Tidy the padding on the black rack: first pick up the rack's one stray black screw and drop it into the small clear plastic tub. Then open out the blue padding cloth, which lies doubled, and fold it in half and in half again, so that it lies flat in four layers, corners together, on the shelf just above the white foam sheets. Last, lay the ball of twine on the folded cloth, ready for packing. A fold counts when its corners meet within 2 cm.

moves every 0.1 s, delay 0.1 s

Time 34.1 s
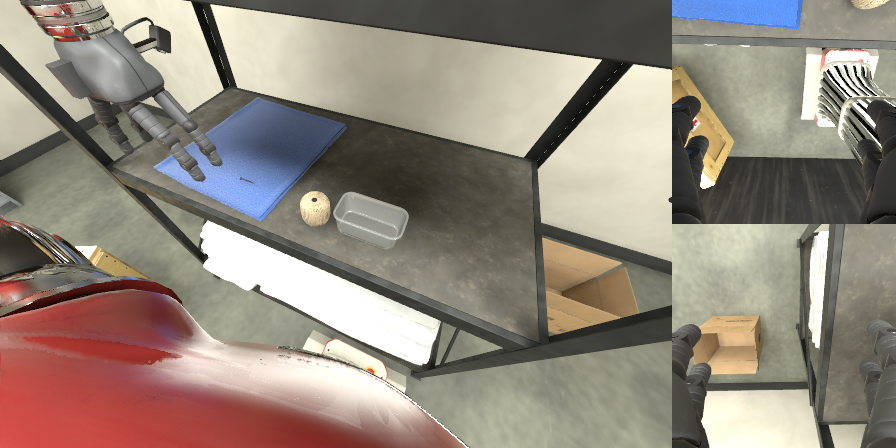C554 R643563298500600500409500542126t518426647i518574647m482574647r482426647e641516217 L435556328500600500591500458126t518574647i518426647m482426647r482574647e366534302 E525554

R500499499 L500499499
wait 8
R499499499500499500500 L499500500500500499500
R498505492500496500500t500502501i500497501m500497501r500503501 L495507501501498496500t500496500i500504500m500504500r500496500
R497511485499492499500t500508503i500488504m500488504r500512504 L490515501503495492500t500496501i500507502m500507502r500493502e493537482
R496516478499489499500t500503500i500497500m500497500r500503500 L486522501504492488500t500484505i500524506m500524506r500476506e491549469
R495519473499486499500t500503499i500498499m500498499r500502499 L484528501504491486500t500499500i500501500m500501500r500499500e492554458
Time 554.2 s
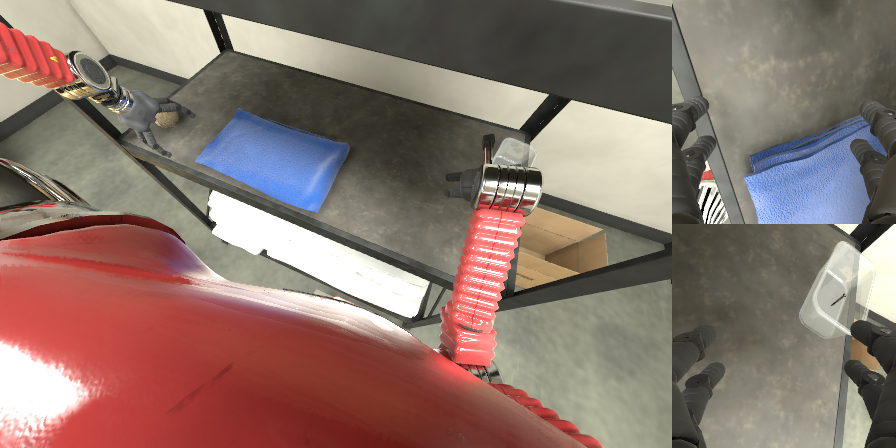C563 R587611340540569560591463481107t518438647i518561646m482562647r482439647e553617240 L380622392511591539552461576120t518568647i518432647m482432647r482568647e375508312 E525563

R530495521506512506500t500500501i500501500m500501500r500499500e521492521
R530495521506512506500t500497500i500504500m500503500r500496500e520491520
R530496521506512507500t500499500i500501500m500501500r500499500e511490523
R529496521505512507500t500496500i500504500m500504500r500496500e505489524
R530495522505513506500t500499500i500501500m500501500r500499500e505487525
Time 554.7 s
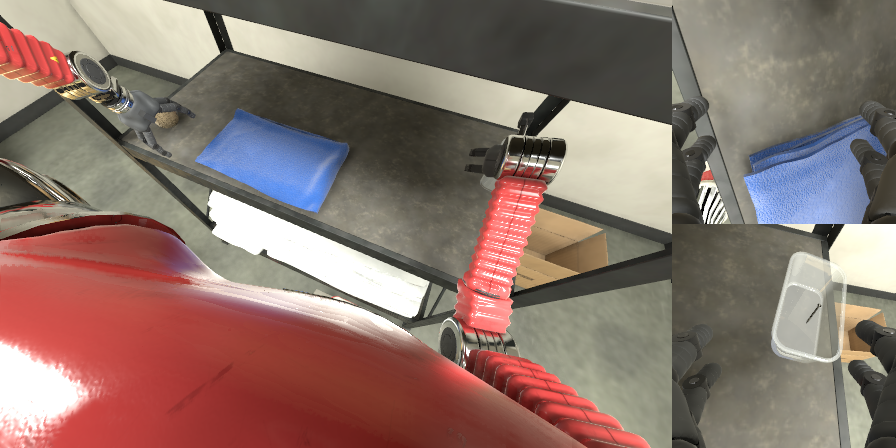C563 R604609352545569557588478458114t518435647i518565646m482565647r482435647e560612253 L380622392511591539552461576120t518568647i518432647m482432647r482568647e375508312 E525563

R530495521506513506500t500497500i500503500m500504500r500496500e506486524 L500498500
R529496520506512506500t500499500i500501500m500501500r500499500
R524496517505510505500t500496500i500504500m500504500r500496500
R518496513504507504500
R510497507502504502500
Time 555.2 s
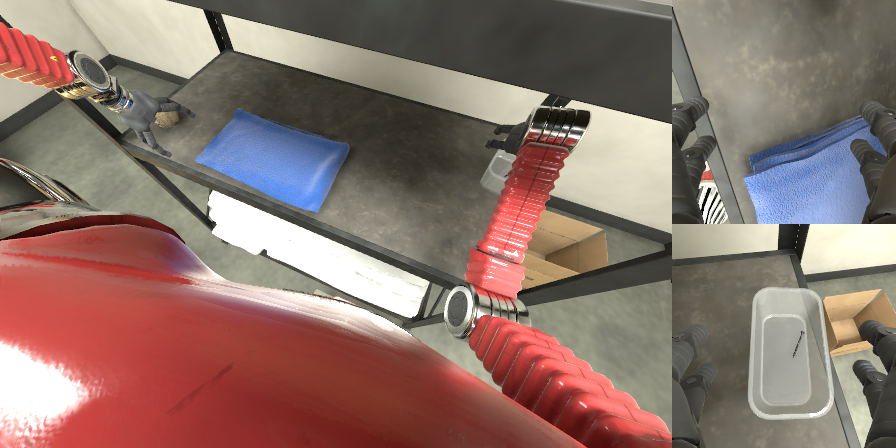C563 R619608362549569553578491438123t518431647i518570646m482570646r482431647e563605264 L380622392511591539552461576120t518568647i518432647m482432647r482568647e375508312 E525563

hold
hold
R499499499
hold
hold
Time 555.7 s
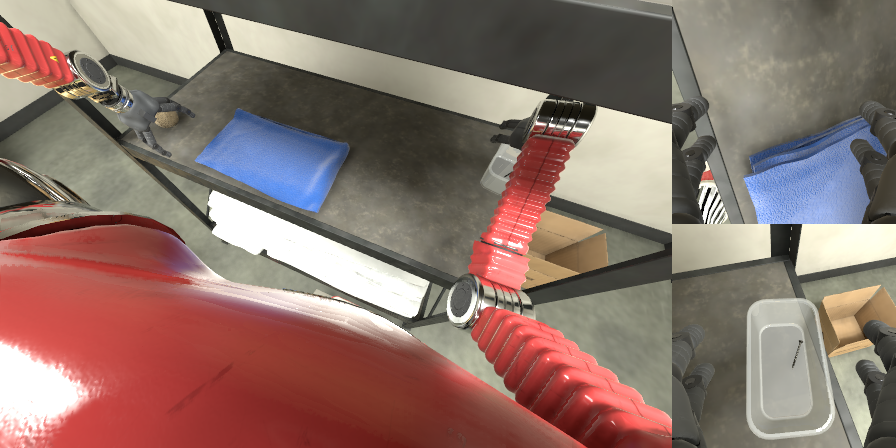C563 R620608364550569553577493437126t518429647i518571646m482571646r482429647e564604265 L380622393511591539552461576120t518568647i518432647m482432647r482568647e375508312 E525563

R503503498497501499500t500499500i500501500m500501500r500499500 L495496504502503503500t500501500i500499500m500499500r500501500
R505507497495502498500t500498500 L489493508503506505500i500498500m500498500r500502500
R506510497494503498500t500497500i500502500m500502500r500497500 L487492511504508507500t500502500i500498500m500498500r500502500
R506512497494503498500t500499500r500499500 L486492511504508507500
R505515499495502499500t500499500i500502500m500502500r500498500 L486491511504508507500t500502500i500498500m500498500r500502500
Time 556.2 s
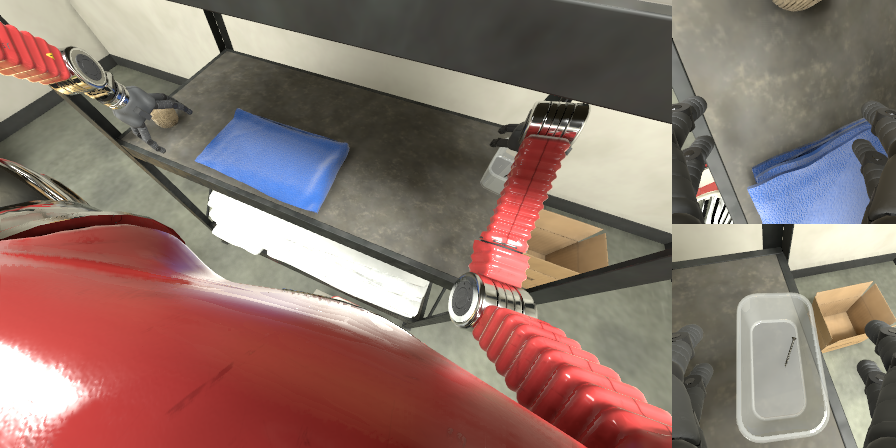C563 R623611363553571546575487435126t518427647i518573646m482573646r482427646e565603266 L376619396508590543562462569123t518570647i518430646m482430647r482570647e374509312 E525563

R504517500497501499500 L486491511504508507500i500499500m500499500r500501500
R502519501 L486492510504508508500t500502500i500497500m500497500r500503500
R501519501499500500500 L486492510505508508500i500499500m500499500r500501500
R501519502499500500500 L486490511505508507500t500502500i500498500m500498500r500502500
R501519502499500500500 L486489512504508507500
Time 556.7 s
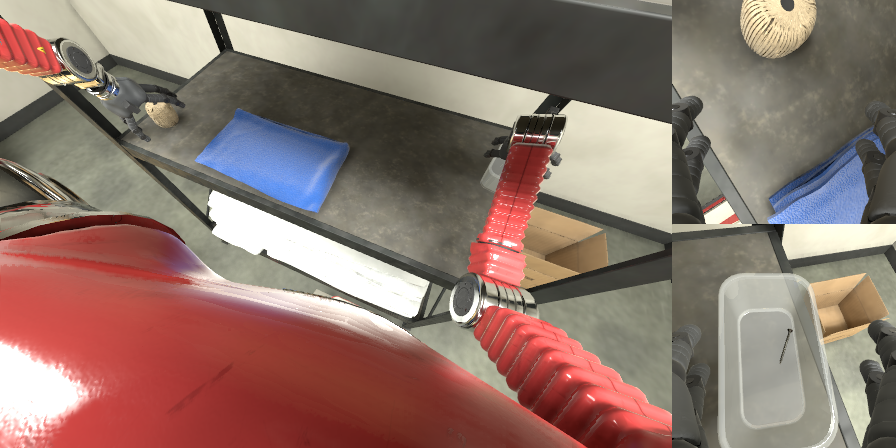C563 R624622363554573542574483434126t518426647i518574646m482574646r482425646e565604265 L368615402503587549576467555126t518573647i518427646m482427646r482573646e373511311 E525563

R501519502499500500500e504500498 L485488513504507508500
R501516502499500500500e505500498 L485487513504506508500
R501510501 L486487512504506508500
L489490510504505507500
Rm500499501 L493493506502503504500
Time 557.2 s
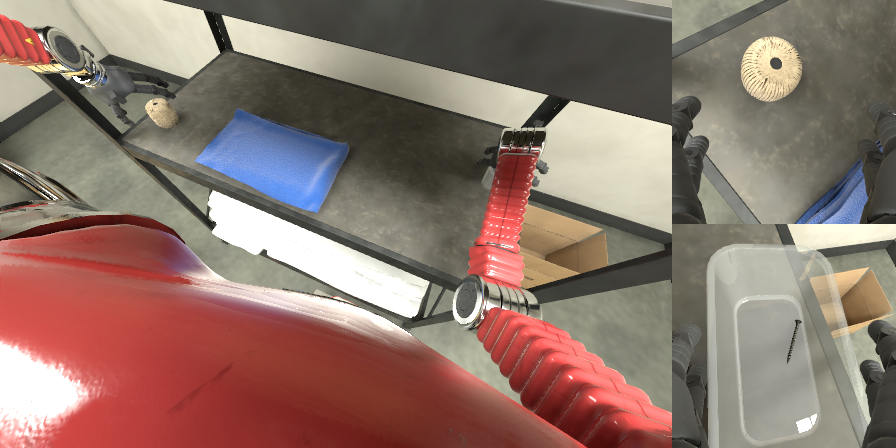C563 R625630364555573541573481435126t518426647i518574646m482575646r482425646e566604265 L360609410497584555587475543126t518574647i518426646m482426646r482574646e372513311 E525563

Rr500501500
Rm500498501
Rm500497501
Rt500502500i500497500 L499499499
R500499499t500503501i500495502m500494502r500505502
R500498499t500506502i500489504m500489504r500511504
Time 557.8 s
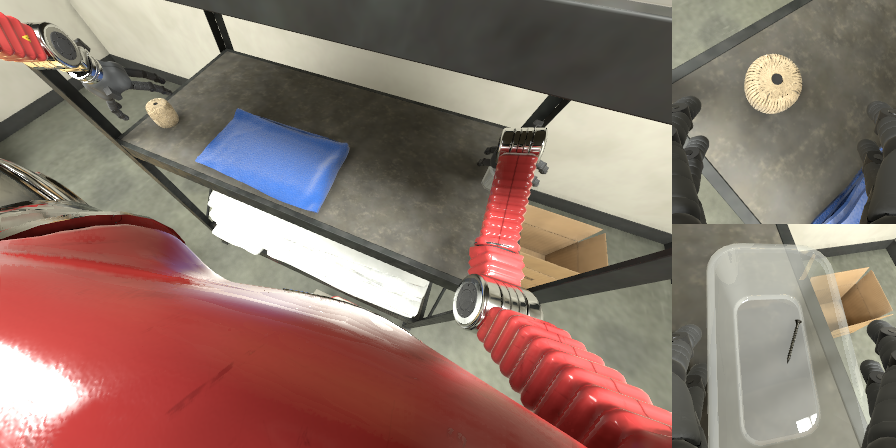C563 R625630364554573540573481435126t518428647i518572647m482574646r482427646e566604265 L359608411496583556588476541126t518574647i518426646m482426646r482574646e372513311 E525563

R500497500t500509503i500486505m500484505r500516505
R500497500t500505501i500492502m500490503r500509502
Rt500505501i500492502m500489503r500509502
R499498499i500495501m500489503r500508502
Rt500502501
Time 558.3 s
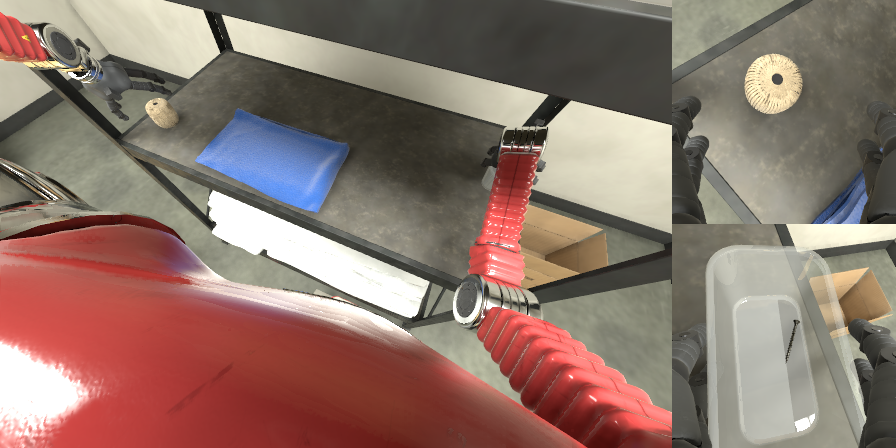C563 R625629364555573540573481435106t518436649i518559651m482566649r482438650e566604265 L359609411496583555588476541126t518574647i518426646m482426646r482574646e372513310 E525563

hold
Ri500498500
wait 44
Rt500497499i500506499m500496502r500499500
Rt500499500i500502500m500492503r500504501
Rt500501500i500500501m500490503r500505501
Ri500497501
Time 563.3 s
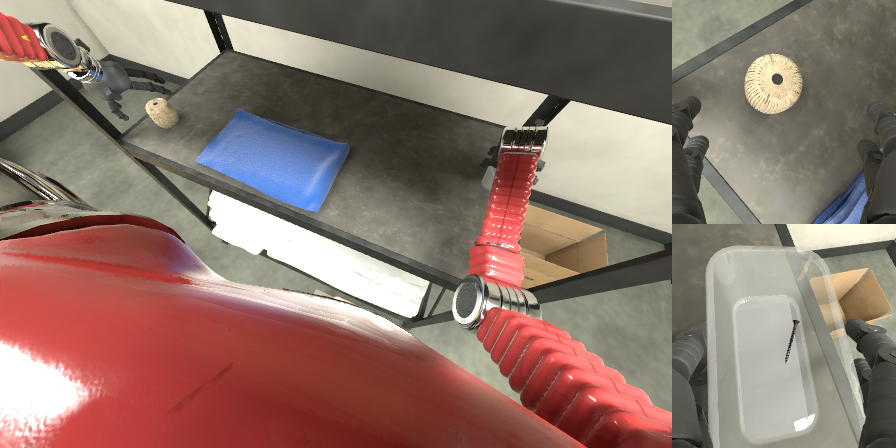C563 R625629364555573541573481435105t518437650i518558652m482567649r482439650e566604265 L359609411496583556588476541126t518574647i518426646m482426646r482574646e372513311 E525563

R500499500i500498500
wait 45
Rt500496499i500505499m500496501r500499500
Rt500499500i500501500m500492502r500503501
Ri500499500m500491502r500505501
Rt500502501m500491503r500506502
hold
Rt500501500
hold
hold
hold
hold
hold
hold
hold
hold
hold
hold
hold
hold
hold
hold
hold
hold
hold
hold
hold
hold
hold
hold
hold
hold
hold
hold
hold
hold
hold
hold
hold
hold
hold
hold
hold
hold
hold
hold
hold
hold
hold
hold
hold
hold
Rt500496499i500505499m500495501r500500501
Rt500499500i500501500m500491502r500504501
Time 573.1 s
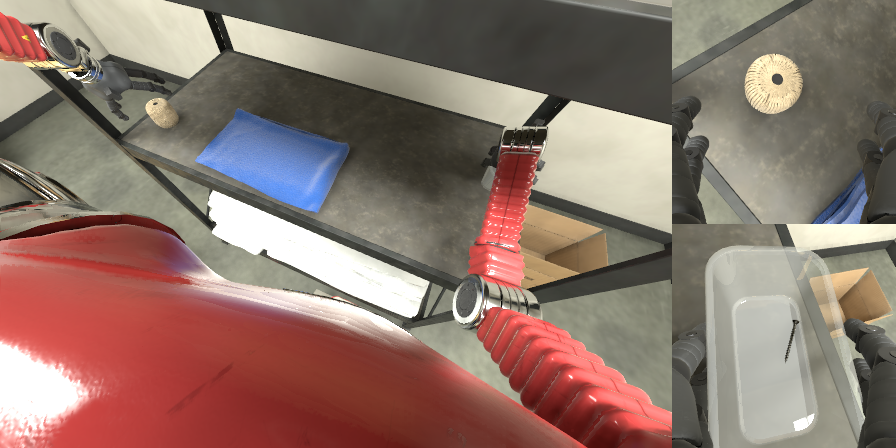C563 R625629364555573540573481435103t518437650i518556651m482567649r482438650e566604265 L359609411496583555588476541126t518574647i518426646m482426646r482574646e372513311 E525563

Ri500500501r500506501
Rt500502501i500498501m500490503
hold
Rt500501500
Ri500499500
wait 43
Rt500496499i500505498m500496501r500499500
Rt500499500i500501500m500493502r500503501
Ri500499500m500491502
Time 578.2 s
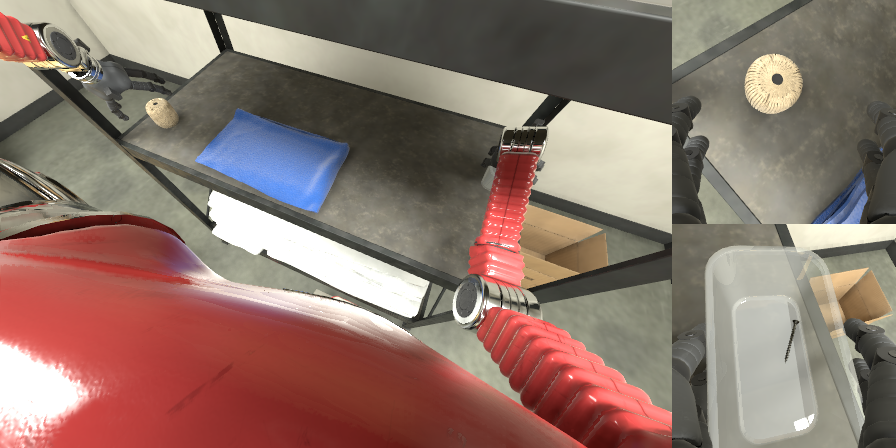C563 R625629364555573540573481435105t518436650i518557651m482565649r482439650e566604265 L359609411496583555588476541126t518574647i518426646m482426646r482574646e372513311 E525563

Rt500502501m500491503r500506502
hold
Rt500501500
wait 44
Rt500496499i500505499m500496501r500499500
Rt500499500i500501500m500492502r500503501
Rm500491502r500505501
Rt500502501i500498501m500490503
hold
Rt500501500
Ri500499500
hold
hold
hold
hold
hold
hold
hold
hold
hold
hold
hold
hold
hold
hold
hold
hold
hold
hold
hold
hold
hold
hold
hold
hold
hold
hold
hold
hold
hold
hold
hold
hold
hold
hold
hold
hold
hold
hold
hold
hold
hold
hold
hold
Rt500496499i500505498m500496501r500499500
Rt500499499i500501499m500492502r500503501
Rt500501500r500504501
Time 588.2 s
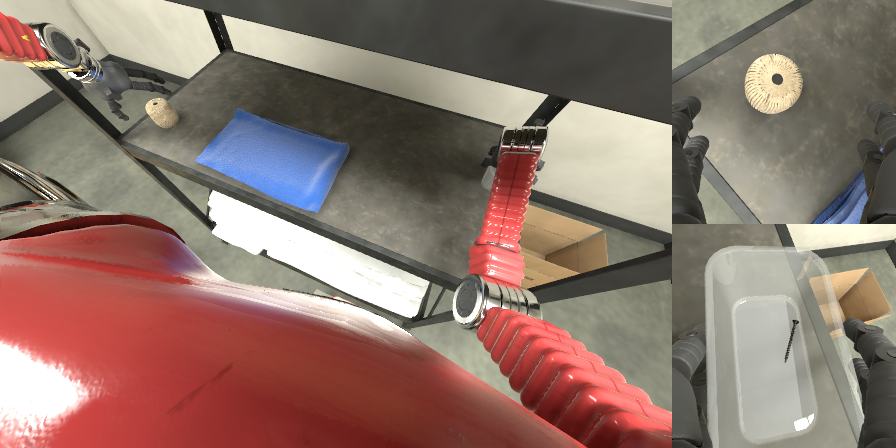C563 R625629364555573540573481435105t518436650i518557651m482566649r482439650e566604265 L359609411496583555588476541126t518574647i518426646m482426646r482574646e372513311 E525563

Rt500502501i500498501m500491503r500506502
hold
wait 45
Rt500497499i500505499m500496501r500499500
Rt500499499i500501499m500492502r500503501
Rt500501500i500499500m500491503r500505502
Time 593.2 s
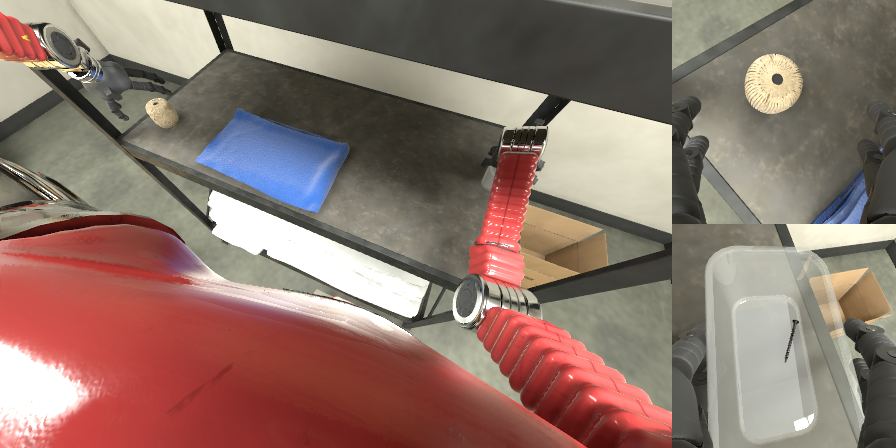C563 R625629364555573540573481435106t518436650i518558651m482566649r482438650e566604265 L359609411496583555588476541126t518574647i518426646m482426646r482574646e372513311 E525563

Rm500490503r500506502
hold
Rr500506501
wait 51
R500497500t500502500i500497500m500487503r500507502
R500494499i500496501m500486503r500508502
R499491499t500502501
R498489498
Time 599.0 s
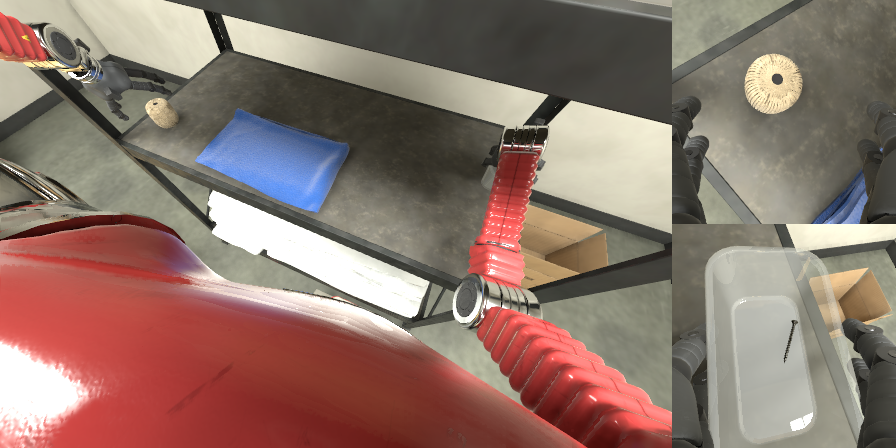C563 R625628364555573540573481435098t518440650i518553652m482562650r482442651e566604265 L359609411496583555588476541126t518574647i518426646m482426646r482574646e372513310 E525563

R497488498t500501500i500498500
R497489498
R498492498
hold
hold
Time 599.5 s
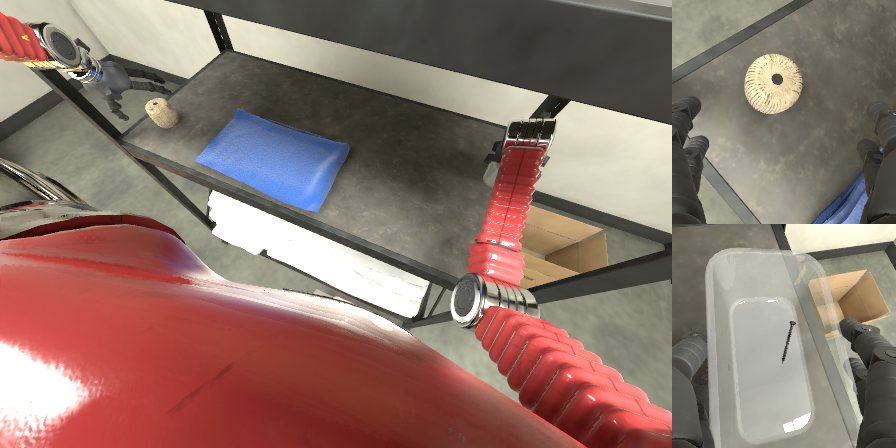C563 R624624363554573541574482435096t518441651i518553652m482561650r482442651e565603265 L359609411496583555588476541126t518574647i518426646m482426646r482574646e372513310 E525563

hold
R488495498500496500500
R476491497500490500500
R468489497500487500500
R464488496500485500500
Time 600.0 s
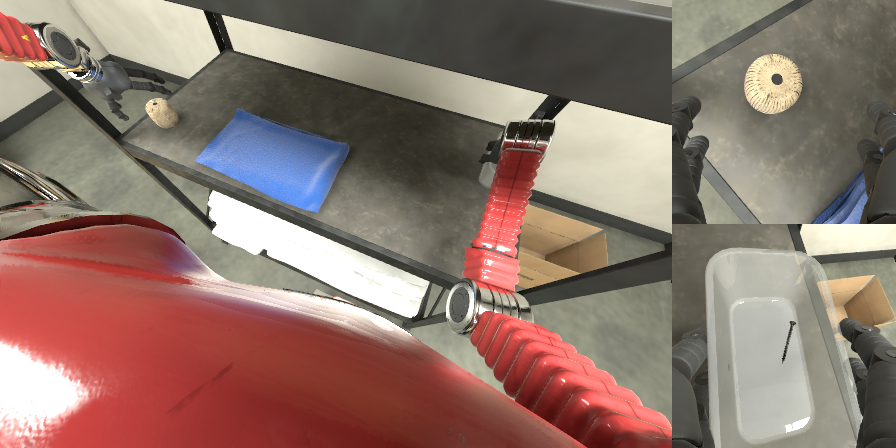C563 R615621363549573547581481444096t518441650i518553652m482561650r482442651e562606262 L359609411496583555588476541126t518574647i518426646m482426646r482574646e372513311 E525563

R464488496500485500500
R463489497500485500500e494508487
R464489497500485500500
R464488496500485500500
R464489496500485500500
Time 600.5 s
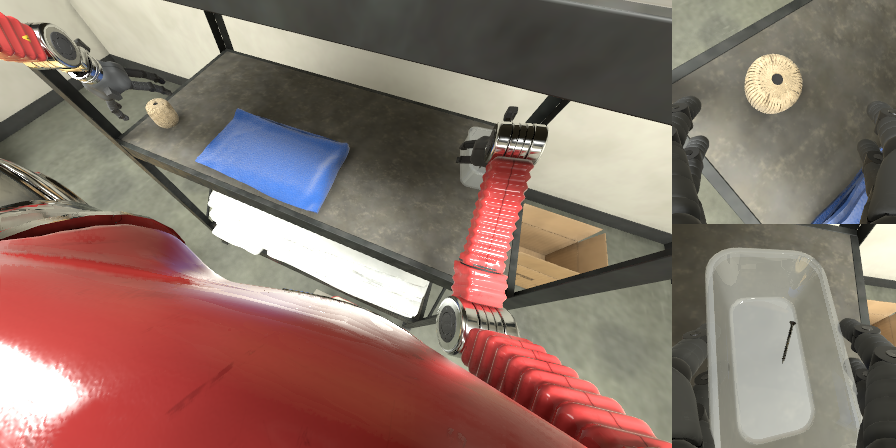C563 R595616361535573558593481468096t518441650i518553652m482561650r482442651e558610256 L359609411496583555588476541126t518574647i518426646m482426646r482574646e372514311 E525563

R465490497501485500500e498505492
R467492495500485501500e511505490
R470495494500484501500e516505489
R474499492500485500500e510505488
R474501491500485500500
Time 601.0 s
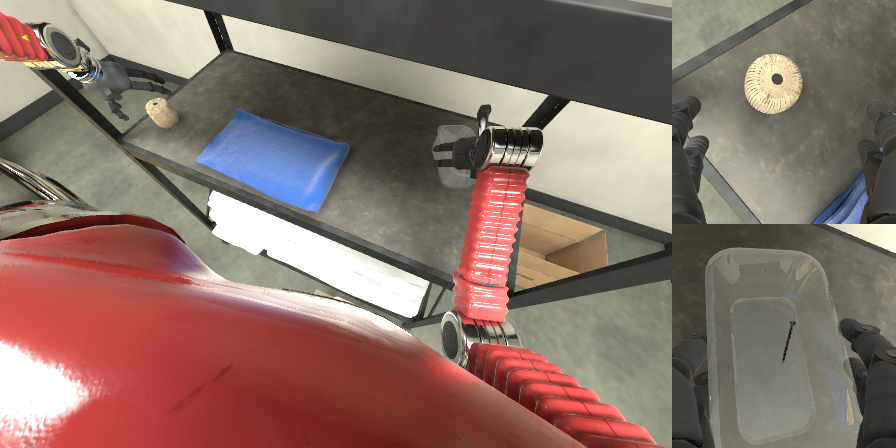C563 R577613359517573566598481496096t518441650i518553652m482561650r482442651e561613250 L359608411496583555588476541126t518574647i518426646m482426646r482574646e372513310 E525563

R475502491500485500500
R476503491500484500500
R477504491500484501500
R476503491500485501500
R475503490500485500500
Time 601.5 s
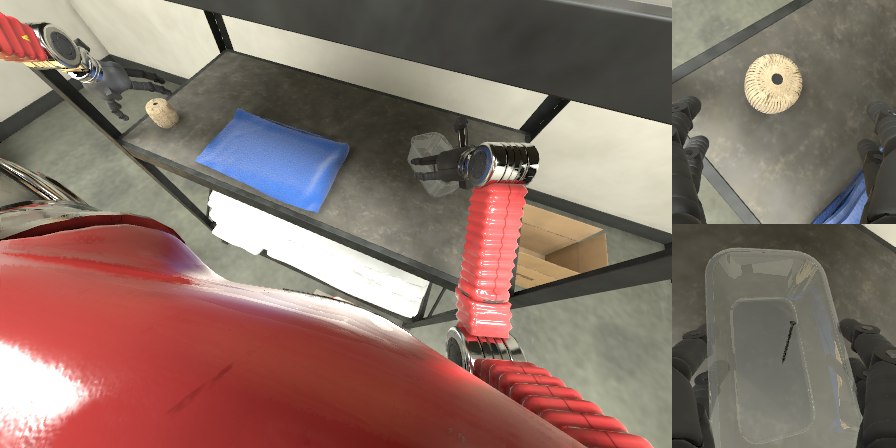C563 R563615355497573568595481524096t518441650i518553652m482561650r482442651e563615245 L359609411496583555588476541126t518574647i518426646m482426646r482574646e372513311 E525563

R476504490500485500500
R476504491500484500500
R476503492500485500500
R476503491500485500500
R476504491500485501500
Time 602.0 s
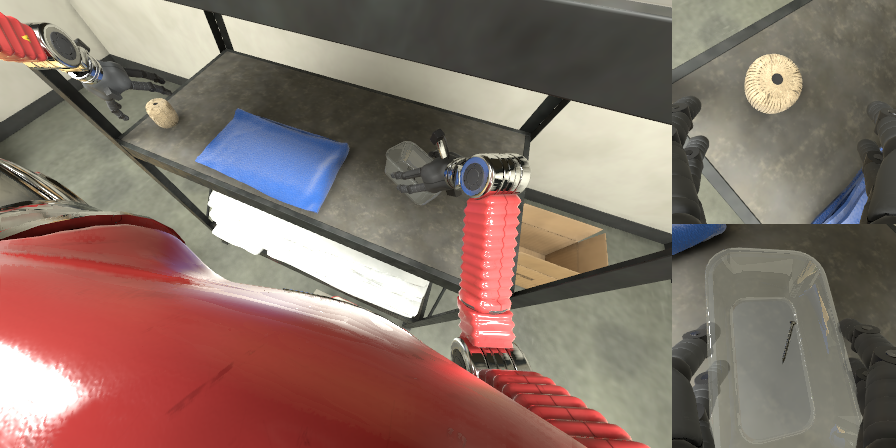C563 R550618350479573565585481549096t518441650i518553652m482561650r482442651e565616241 L359609411496583555588476541126t518574647i518426646m482426646r482574646e372513310 E525563

R476504491500485501500
R475504491500484500500
R476503491500484500500
R476503491500484500500
R476503491500485500500
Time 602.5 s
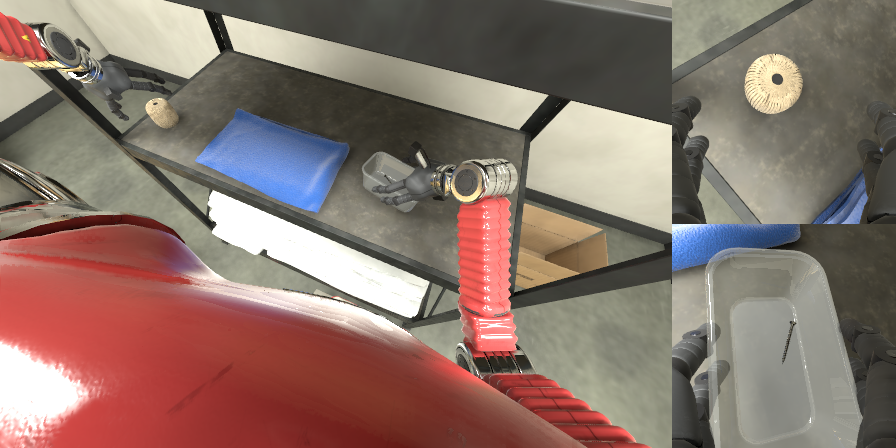C563 R537621345461573556568481571096t518441650i518553652m482561650r482442651e567616240 L359609411496583555588476541126t518574647i518426646m482426646r482574646e372513311 E525563

R475504491500485500500
R477505493500486500500
R479507494500487501500
R484510496500492501500
R489513498500495500500
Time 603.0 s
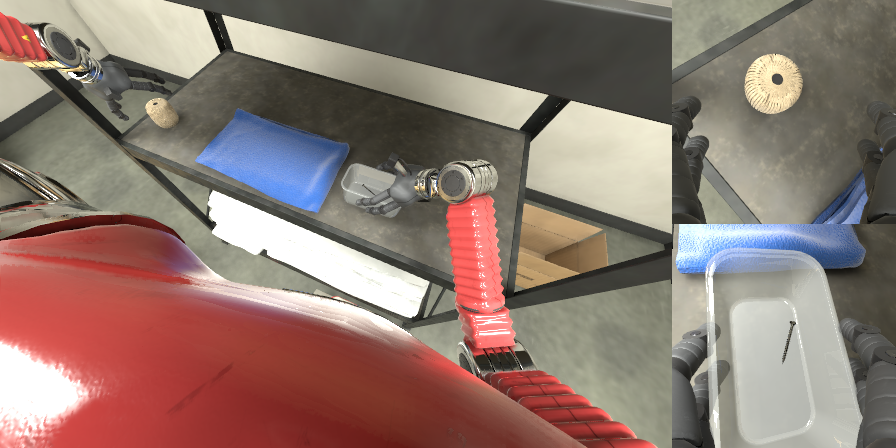C563 R525625342449573546550481585096t518441650i518553652m482561650r482442651e567616241 L359609411496583555588476541126t518574647i518426646m482426646r482574646e372513310 E525563

R494510499
R498506500500499500500
hold
R500501499
hold
hold
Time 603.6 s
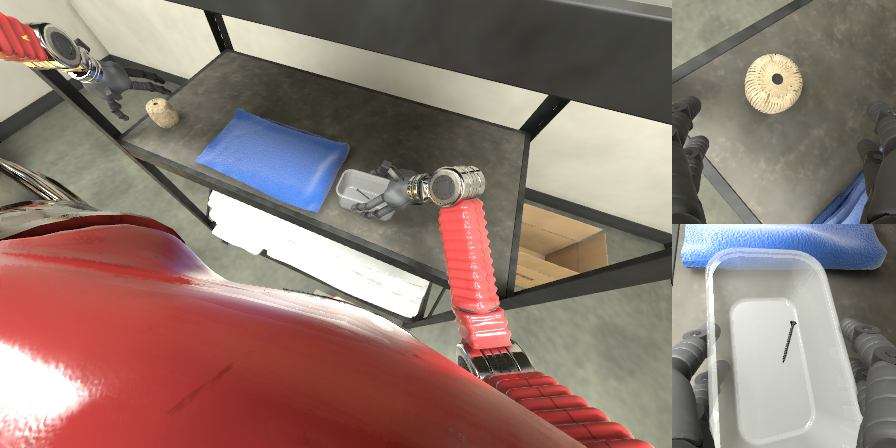C563 R523628342448573545547480586096t518441650i518553652m482561650r482442651e567616241 L359609411496583556588476541126t518574647i518426646m482426646r482574646e372514311 E525563

R500499500500500500500
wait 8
Rt500509502i500486501m500478503r500520502
R500500499t500513502i500478500m500470502r500527501
R500500499499500501500t500509502i500483501m500476503r500522502
Rt500497500i500501500m500494502r500504501
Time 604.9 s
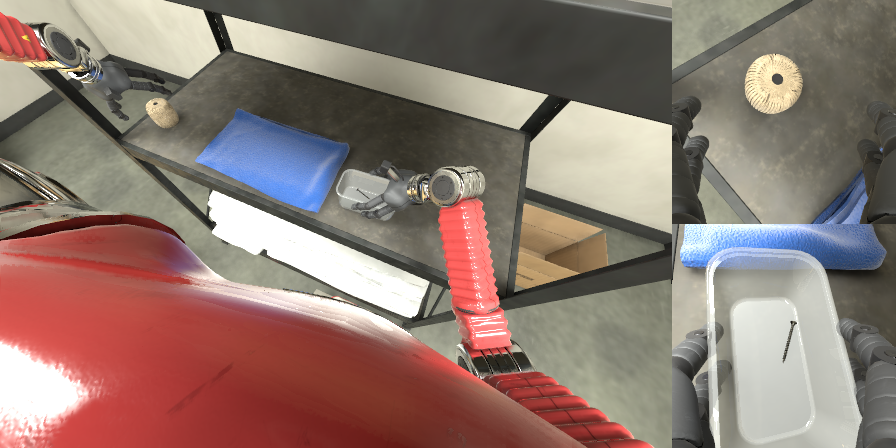C563 R523628342448573545547481586092t518443651i518551652m482557650r482444651e567616241 L359609411496583556588476541126t518574647i518426646m482426646r482574646e372514311 E525563

Rt500485496i500518496m500512498r500487497
Rt500483495i500523494m500515496r500483495
Rt500486495i500522494m500515496r500481495
Rt500494498i500511497m500511496r500486496
Rt500499500m500504499r500496499
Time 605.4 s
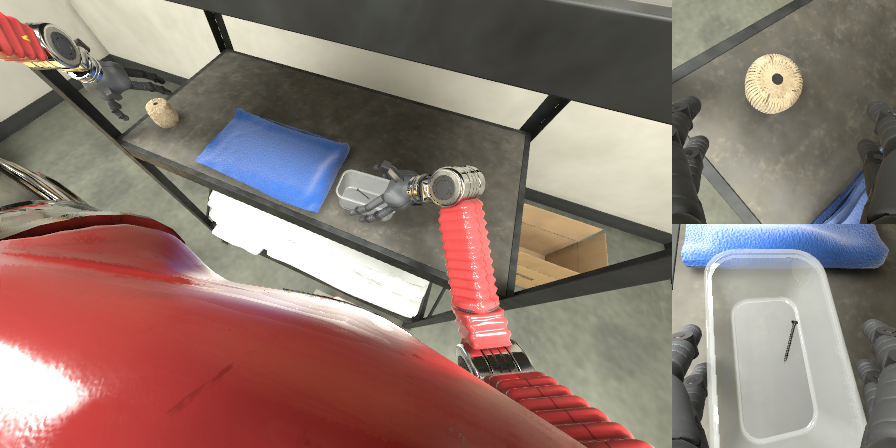C563 R523628341448573544547481586126t518425646i518574647m482575646r482424646e567616241 L359609411496583555588476541126t518574647i518426646m482426646r482574646e372514311 E525563

Rm500499500r500502500
Ri500499500r500504501
Rt500501500
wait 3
R500498500
hold
R500497499
R500497499
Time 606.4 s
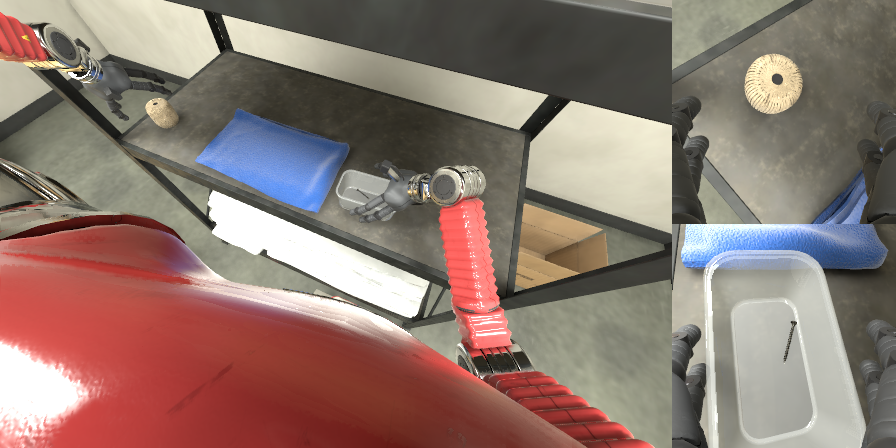C563 R523628341448573544547482586126t518426647i518574647m482574646r482426646e567616241 L359609411496583555588476541126t518574647i518426646m482426646r482574646e372513311 E525563

R500497500
R501489499
R502477498
R502477499
hold
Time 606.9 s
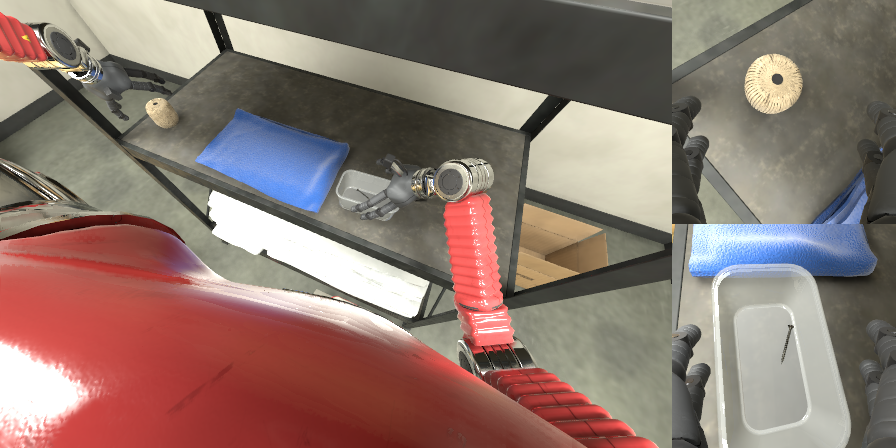C563 R524621341448573545548481586126t518426647i518574647m482574646r482426646e567615243 L359609411496583556588476541126t518574647i518426646m482426646r482574646e372513311 E525563

hold
hold
R500498499
R500496499 L499499501501501500500
R502487499 L497502505502503500500
R503476498 L494504508504505499500t500499501i500502501m500502501r500498501
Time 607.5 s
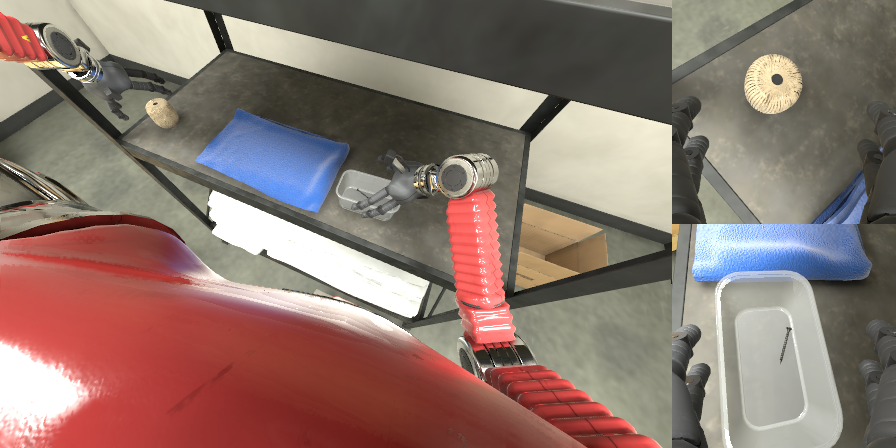C563 R524620341448573544547482586126t518426647i518574647m482574646r482426646e568615244 L359609411497583556588476540126t518574647i518426646m482426646r482574646e371516310 E525563

R506471495500502500500 L493505510504506498500t500499500i500501500m500501500r500499500
R510472492500505501500 L494507510504506499500t500498500i500503500m500502500r500498500
R515478489500509501500 L496510511504505501500t500497501i500505502m500505502r500495502
R518485486499512502500 L497513512504503502500t500490503i500516504m500516504r500484504
R519490485499513502500 L497517511502502503500t500498500i500501500m500502500r500498500
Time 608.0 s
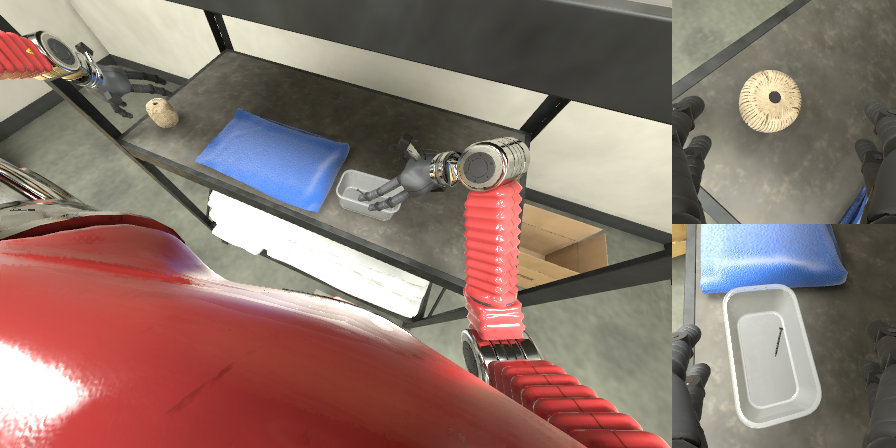C563 R529607337452572549556482581126t518426647i518574647m482574646r482426646e569615244 L356613417503579561592473530125t518571647i518430647m482430648r482570648e367535307 E525563

R519490485500514502500 L498518511502501504500t500496501i500508502m500507502r500493502
R519490485500514502500 L500517511501500505500t500485502i500522502m500522502r500478502
R519490485499514502500 L500516509500500505500t500501499i500498498m500497498r500503498
R518490485499513502500 L500516507500500505500t500502498i500494497m500494497r500506497
R517490486500512502500 L499516506500500505500t500501498i500497498m500496498r500504498
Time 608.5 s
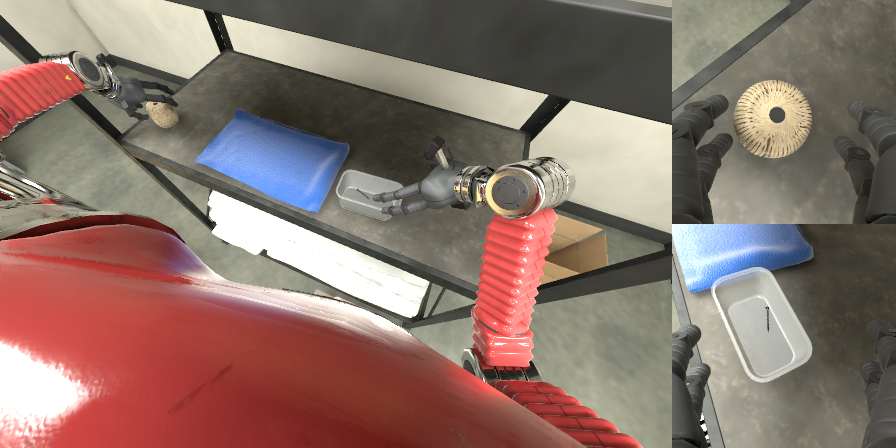C563 R540602330463571560575486564126t518426647i518574647m482574646r482426646e568617236 L356623423499578562594480528100t518561649i518445650m482444650r482556650e372554309 E525563

R514491488500510502500 L499515505499500504500t500501498i500495497m500494497r500505497
R511494491499508501500 L499512505499500503500t500497500i500501500m500501500r500499500
L499507503500500502500t500502499i500495499m500497499r500503499
R501498499 Lm500499499
Li500498499r500501499
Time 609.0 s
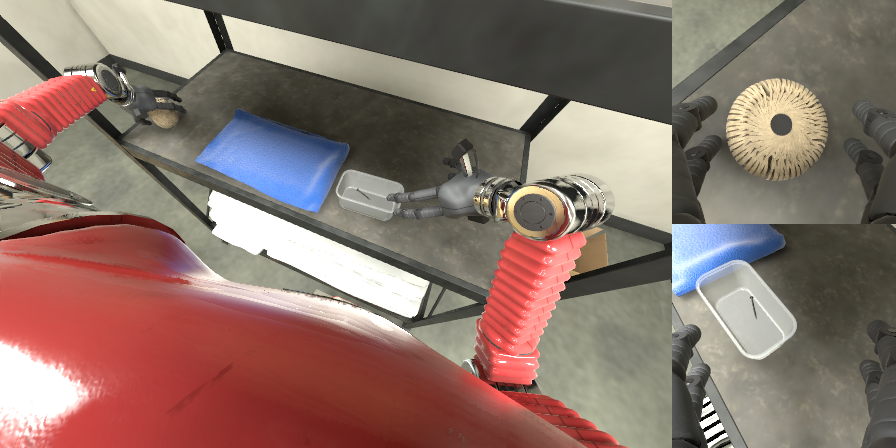C563 R546600325470571564584488553126t518426647i518574647m482574646r482426646e568618233 L355630425494578562595485527109t518563647i518438647m482437648r482562648e376560312 E525563

hold
Lt500497500i500501500m500501500
Lt500493500i500504500m500504500r500496500
Lt500490500i500508500m500508500r500493500
Lt500490500i500510500m500510500r500490500
Lt500493500i500511500m500511500r500489500
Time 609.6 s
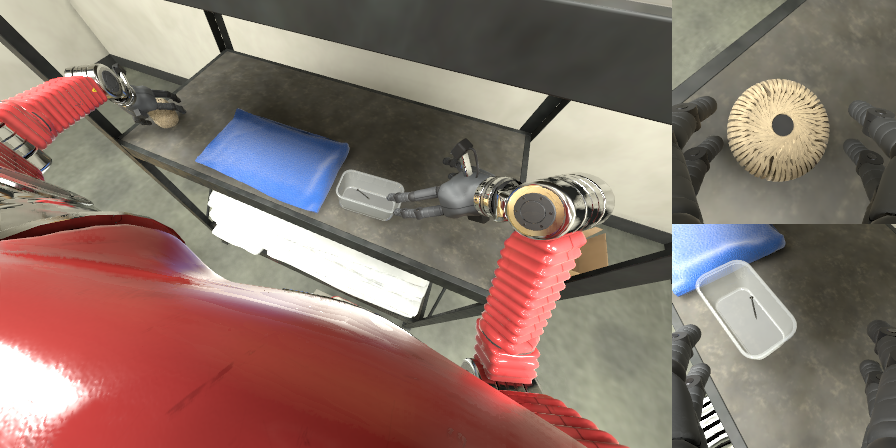C563 R546599325470571564584488553126t518426647i518574647m482574646r482426646e568618233 L355630425494578562595485527098t518555647i518442647m482442647r482558647e375560312 E525563

Lt500495500i500511500m500512500r500488500
Lt500496500i500512500m500512500r500488500
Lt500495500i500512500m500512500r500488500
Lt500494500i500511500m500498500r500489500
Lt500493500i500505500r500495500
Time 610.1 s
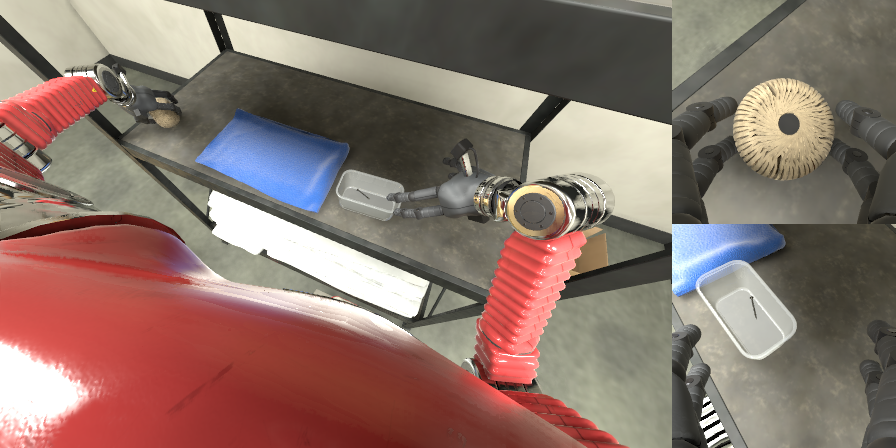C563 R546599325470571564584488553126t518426647i518574647m482574646r482426646e568618233 L355630425494578562595485528072t518547647i518459647m482458647r482541647e375560312 E525563

Lt500492500i500504500r500501500
Lt500496500i500500499
Lt500499500i500506500m500507500r500494500
Lt500497499i500511498m500514499r500488498
Lt500493499i500515498m500517499r500484498
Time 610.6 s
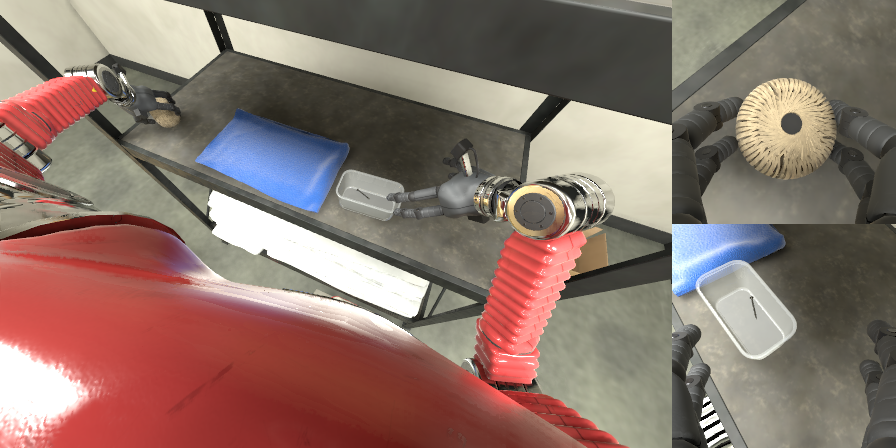C563 R546599325470571564584488553126t518426647i518574647m482574646r482426646e568618233 L355630425494578562595485528063t518540647i518462647m482455647r482539647e375560312 E525563

hold
Li500514498r500485498
hold
hold
L503487498
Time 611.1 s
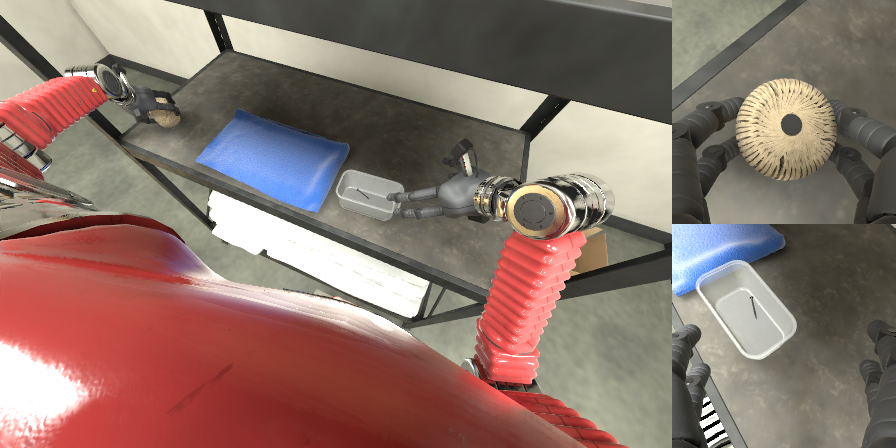C563 R546599325470571564584488553126t518426647i518574647m482574646r482426646e568618233 L355630425494578562595485528061t518540646i518463646m482459646r482538647e375560312 E525563

L506475497
L510467495
L516468492500501500500
L528476488500502500500
L540485483500503500500
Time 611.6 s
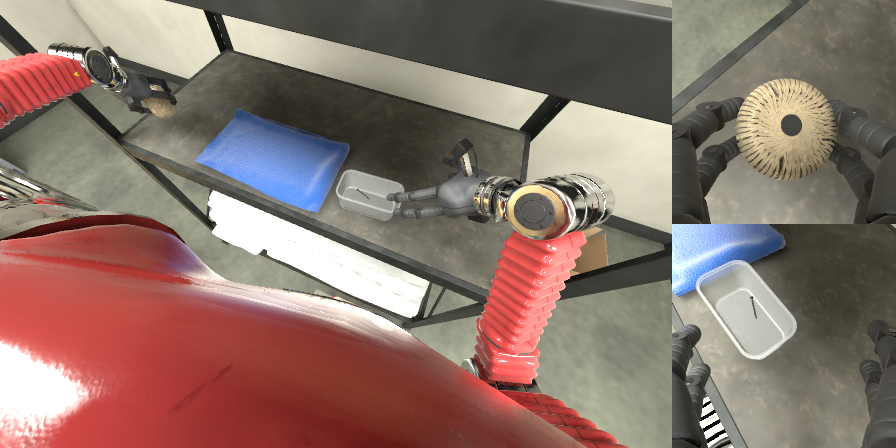C563 R546599325470571564584488553126t518426647i518574647m482574646r482426646e568618233 L363616422494578562595486526061t518540646i518463646m482459647r482538647e369543307 E525563

L547494480499504500500
L550497479499505499500
L550498478500505499500
L550498478500505499500
L549497479500504499500
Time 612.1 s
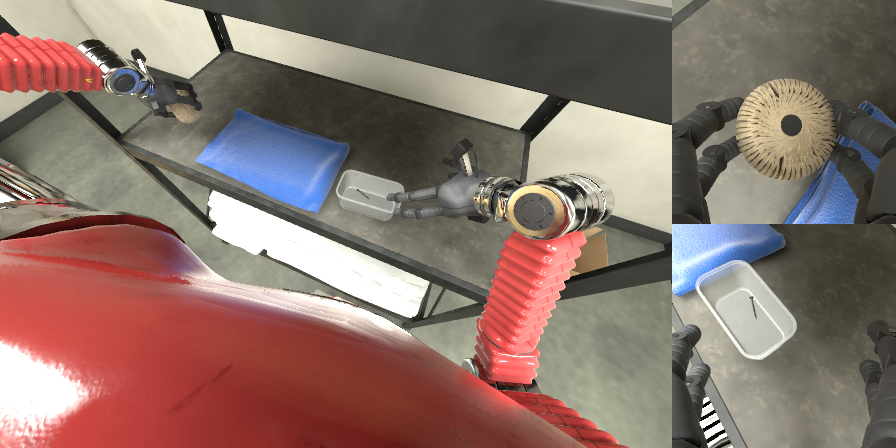C563 R546599325470571564584488553126t518426647i518574647m482574646r482426646e568618233 L390615411500578562597486518061t518540646i518463646m482459647r482538647e368526307 E525563

L550498479500504500500
L548498479500505500500
L548499479500506499500
L546499480500506499500
L545500480499507500500
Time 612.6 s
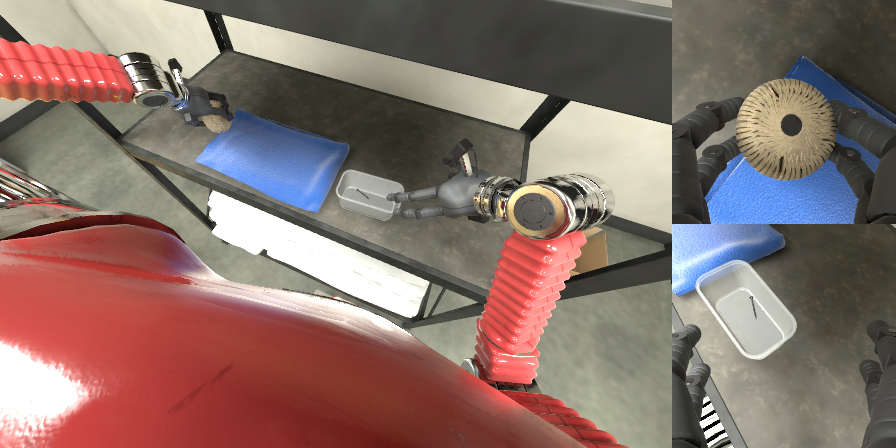C563 R546599325470571564584488553126t518426647i518574647m482574646r482426646e568618233 L416615400506578562598486509061t518540646i518463646m482459647r482538647e367529307 E525563

L544501481499508500500
L544501481500508500500
L544500481501508500500
L543501481500508499500
L539504483500507499500
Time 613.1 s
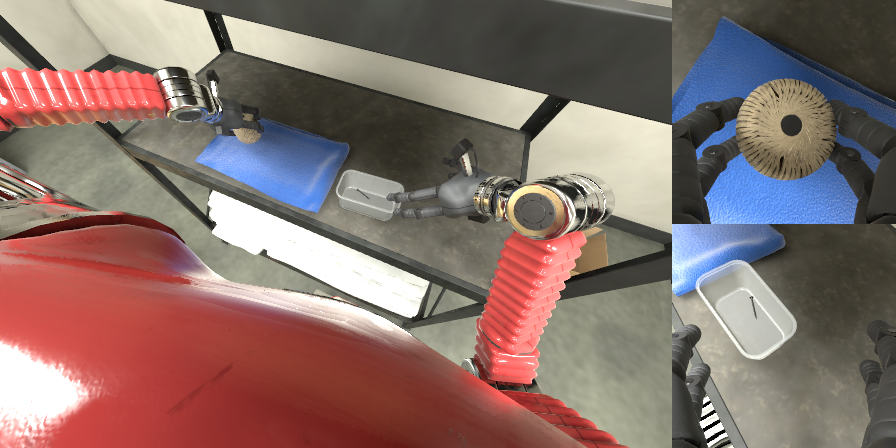C563 R546599325470571564584488553126t518426647i518574647m482574646r482426646e568618233 L439616389514579560599486495061t518540646i518463646m482459647r482538647e368543307 E525563

L532507486500505500500
L520511491500503500500
L510513496
L503512498
L500508499
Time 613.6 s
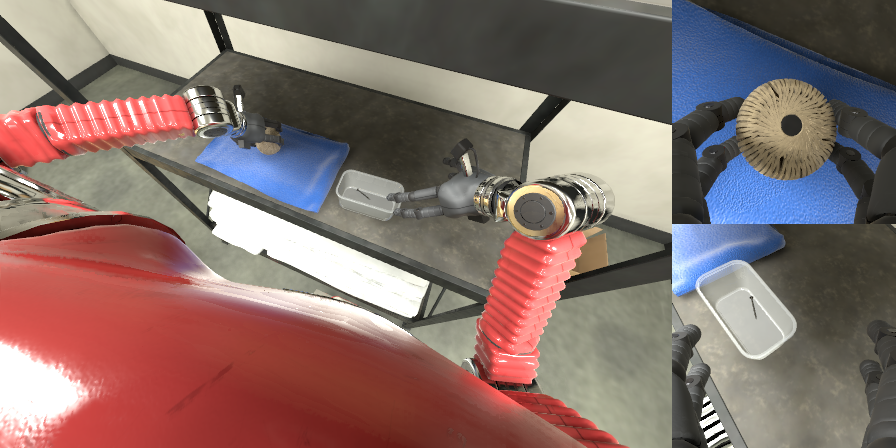C563 R546599325470571564584488553126t518426647i518574647m482574646r482426646e568618233 L450622385517579559598486490061t518540646i518463646m482459647r482538647e372557308 E525563

L500505499
L500504499
hold
hold
hold
